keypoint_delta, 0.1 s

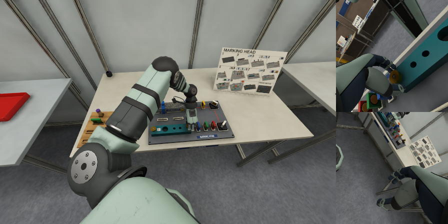R 542 471 -183, 0 100 0, -26 0 97, 51, tips 12 8 104, 20 71 105, 5 71 105, -8 34 56. L 115 595 368, 0 100 0, -16 0 99, 41, tips 13 -13 104, 20 -67 105, 5 -66 105, -8 -34 55. Base. Head 40 52. Camera 654, 0 79 62, 100 0 0

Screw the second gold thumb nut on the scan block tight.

R501500499501501497498501506t500499500i500500500m500500500r500500500 L500500500469499491531499508t500500500i500500500m500500500r500500500 B500500500
